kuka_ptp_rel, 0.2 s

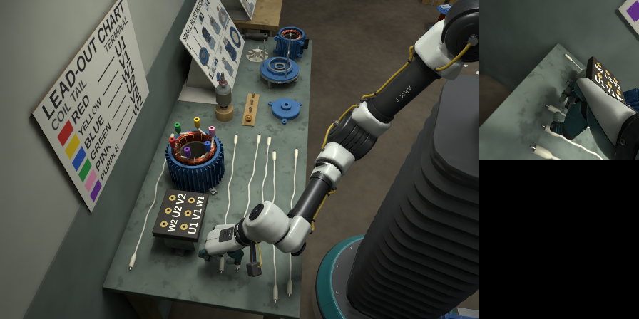R joints 6 25 74 -11 -67 75, 414 -519 23, 2 0 -100, 32 -95 0, 12, tips 17 28 107, 17 66 108, 6 44 74, -10 40 66, -21 39 60. Torso joints 458. Base. Camera 752 -300 911, -58 -28 -77, -44 90 0

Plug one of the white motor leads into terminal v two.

PTP_REL {A1 -0.29, A2 -0.35, A3 -0.40, A4 -1.42, A5 0.36, A6 5.25}
GRIP(12.4)
